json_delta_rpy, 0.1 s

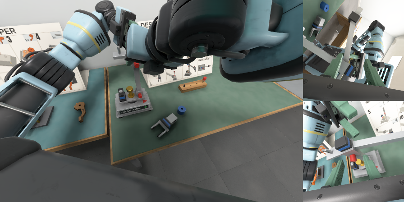R 473 102 235, 51 55 -66, 43 -83 -36, 46. L 561 121 252, -61 -77 -19, 15 -34 93, 52. Base. Head 11 52. Camera 219 15 398, 61 12 -79, 19 -98 0

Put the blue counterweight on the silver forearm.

{"right": {"position": {"x": -3.9, "y": -15.5, "z": 8.8}, "rotation": {"roll": 1.1, "pitch": 1.7, "yaw": 0.7}}, "left": {"position": {"x": -0.3, "y": -9.0, "z": 21.7}, "rotation": {"roll": 1.2, "pitch": -3.1, "yaw": 1.7}}}
